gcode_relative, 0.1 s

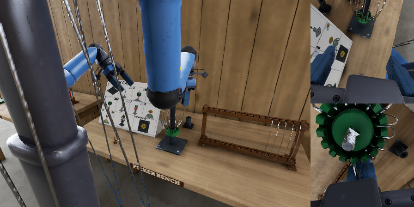R 416 -202 984, 0 0 -100, 75 67 0, 6. L 354 83 1056, 6 -67 -74, -100 -9 0, 94. Base. Camera -331 -381 1309, 84 38 -40, 40 -92 -3

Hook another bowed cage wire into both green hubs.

T1 G91 G1 X0.2 Y0.2 Z-2.4 A0.0 B0.0 C0.0 S0.1
